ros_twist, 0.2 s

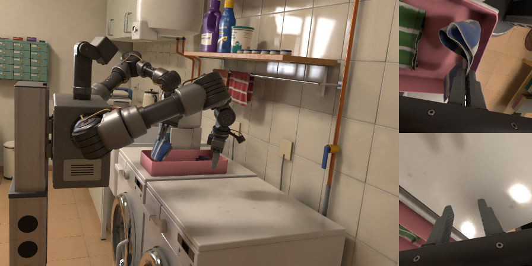R 563 -45 981, 0 24 -97, -50 -84 -21, 40. L 429 304 1004, -25 0 -97, -96 -12 25, 4. Base. Camera -55 -1429 1375, 36 92 -18, 93 -35 8

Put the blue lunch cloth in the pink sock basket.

right_twist: {linear: {x: 0.000, y: 0.000, z: 0.000}, angular: {x: 0.00, y: 0.00, z: 0.00}}
right_gripper: {position: 0.040}
left_twist: {linear: {x: -0.005, y: 0.037, z: -0.084}, angular: {x: -0.06, y: 0.14, z: -0.27}}
left_gripper: {position: 0.000}
cmd_vel: {linear: {x: 0.000, y: 0.000}, angular: {z: 0.00}}
